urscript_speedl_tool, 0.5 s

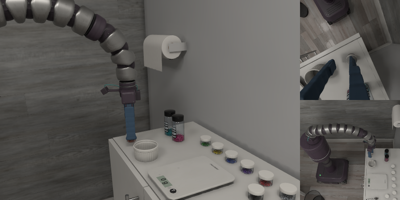R -97 416 1032, 0 100 0, -10 0 100, 53. Camera 459, -1 27 96, 100 5 0

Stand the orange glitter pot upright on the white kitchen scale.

speedl(in_tool([-0.002, 0.066, -0.033, 0.01, -0.24, 0.10]), a=5)
rq_move(131)
